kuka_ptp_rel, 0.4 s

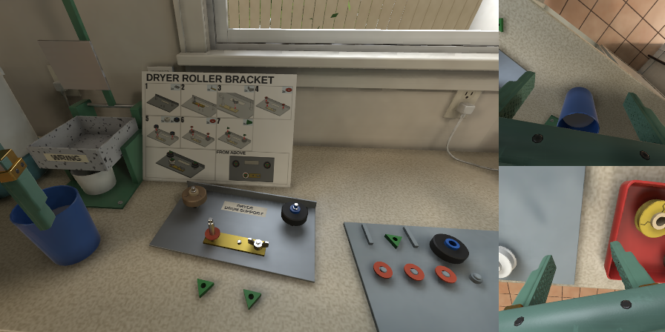R joints 92 124 -82 85 -123 112 -72, 140 -721 983, 0 -1 -100, -6 -100 1, 68. L joints 132 47 -94 113 160 -123 110, 416 201 1125, 0 0 -100, 0 100 0, 110. Torso joints 276. Base. Head -18 36. Camera 175 -28 1326, 77 -25 -59, -31 -95 0

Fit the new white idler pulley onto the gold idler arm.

R: PTP_REL {A1 2.37, A2 7.45, A3 -1.09, A4 19.36, A5 0.14, A6 -0.41, A7 -1.95}
L: PTP_REL {A1 -0.36, A2 -0.02, A3 0.01, A4 0.06, A5 -0.35, A6 0.19, A7 -0.07}
SET_torso({t1 1.7})
